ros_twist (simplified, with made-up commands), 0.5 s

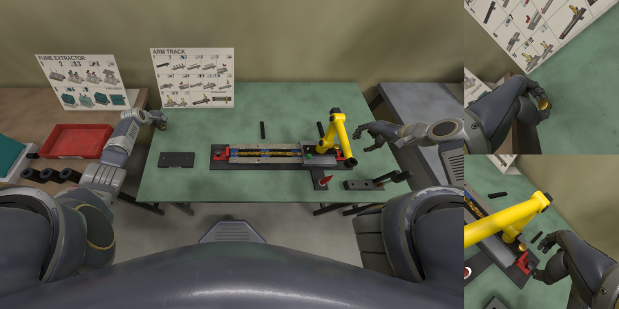R 442 -510 193, 0 0 -100, 97 26 0, 43, tips 15 18 124, 24 76 125, 6 75 125, -10 41 66, -21 39 60. L 645 372 31, 0 0 -100, -100 0 0, 20, tips 16 -30 124, 24 -64 125, 7 -64 126, -10 -40 64, -21 -39 58. Base. Head 0 62. Camera 98 -1 745, 47 0 -88, 0 -100 0

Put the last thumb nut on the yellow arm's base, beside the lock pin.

right_twist: {linear: {x: 0.000, y: 0.000, z: 0.000}, angular: {x: 0.00, y: 0.00, z: 0.00}}
right_gripper: {position: 0.043}
right_thumb: {thumb_x: 0.000, thumb_y: 0.000, thumb_z: 0.000}
right_index: {index_x: 0.000, index_y: 0.000, index_z: 0.000}
right_middle: {middle_x: 0.000, middle_y: 0.000, middle_z: 0.000}
right_ring: {ring_x: 0.000, ring_y: 0.000, ring_z: 0.000}
right_little: {little_x: 0.000, little_y: 0.000, little_z: 0.000}
left_twist: {linear: {x: 0.000, y: 0.001, z: 0.014}, angular: {x: 0.00, y: 0.00, z: 0.00}}
left_gripper: {position: 0.004}
left_thumb: {thumb_x: 0.000, thumb_y: -0.003, thumb_z: -0.001}
left_index: {index_x: 0.000, index_y: 0.005, index_z: -0.001}
left_middle: {middle_x: -0.001, middle_y: 0.002, middle_z: -0.001}
left_ring: {ring_x: 0.000, ring_y: 0.000, ring_z: -0.007}
left_little: {little_x: 0.000, little_y: -0.001, little_z: -0.005}
cmd_vel: {linear: {x: 0.000, y: 0.000}, angular: {z: 0.000}}
head: {pan: 0.00, tilt: 0.00}
